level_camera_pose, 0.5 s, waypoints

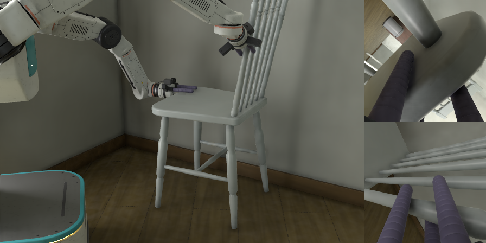R 223 315 1689, 35 48 80, -10 -83 54, 35. L 39 580 2069, 95 0 -33, 28 -50 82, 48. Camera 1024, -1 33 95, 100 2 0
R556579672535548580490417554035 L510645767595500467528450582048

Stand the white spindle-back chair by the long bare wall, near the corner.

R555578672535548580490417554086 L510644767595500468528450582116
